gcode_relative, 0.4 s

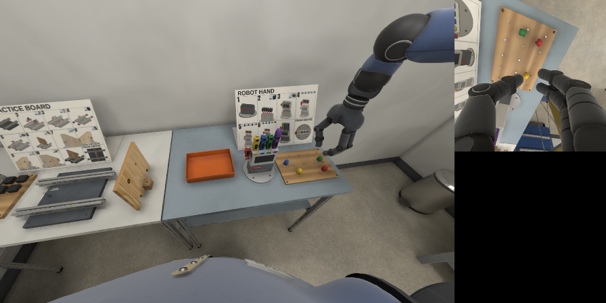R 582 -348 168, -9 5 -99, -87 -49 5, 25, tips 0 -25 177, 15 23 178, -15 23 178. Base. Camera 133 1 614, 66 7 -75, 9 -100 -1

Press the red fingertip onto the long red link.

G91 G1 X-2.7 Y-46.8 Z-67.3 A-2.6 B-5.2 C11.8 S24.9
